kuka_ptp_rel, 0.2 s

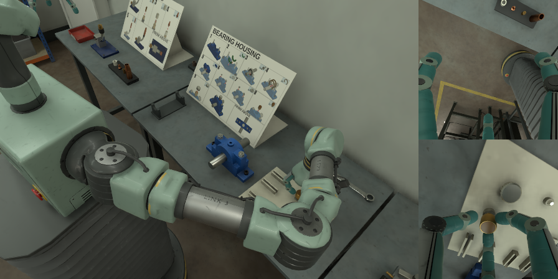R joints 81 75 -88 93 -123 99 4, 436 -505 35, 0 1 -100, -96 29 0, 29, tips 0 -26 145, 18 10 144, -18 10 144. L joints 154 71 -131 82 -135 148 -103, 379 554 325, 0 0 -100, 65 -76 0, 142, tips 0 82 147, 71 -41 147, -71 -41 147. Torso joints 362. Base. Camera -93 -565 792, 52 41 -75, 62 -78 0

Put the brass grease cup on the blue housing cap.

R: GRIP(40.5)
R: SET_thumb({thumb_x 0.0, thumb_y -2.0, thumb_z 1.9})
R: SET_index({index_x 3.9, index_y 2.3, index_z 2.9})
R: SET_middle({middle_x -3.9, middle_y 2.2, middle_z 2.9})
